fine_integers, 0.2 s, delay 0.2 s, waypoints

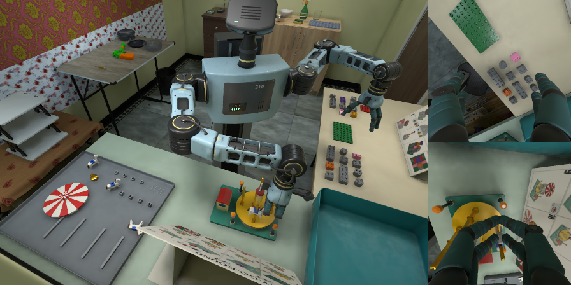R 500 -6 916, 8 -10 -99, 88 -46 12, 0, tips 19 -5 130, 19 6 130, -19 11 131, -19 -8 131. L 169 506 977, 0 -1 -100, 92 39 0, 112, tips 19 66 131, 19 -66 131, -19 -66 131, -19 66 131. Base. Camera 838 -254 1575, -72 12 -69, 16 99 1
49980,-631,91648,25837,15542,266,0,1866,-519,12973,1857,579,12994,-1857,1073,13063,-1857,-843,13073,16916,50550,97668,17281,26146,-76,11170,1856,6604,13107,1857,-6613,13102,-1857,-6612,13102,-1857,6609,13103,0,0,0

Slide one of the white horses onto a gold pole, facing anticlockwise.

50033,-636,91186,25943,15611,284,0,1866,288,12570,1857,-713,12268,-1857,-488,12375,-1857,757,12300,16897,50492,97705,17283,26151,-63,11170,1856,6611,13104,1857,-6611,13103,-1857,-6611,13103,-1857,6615,13101,13,9,-2
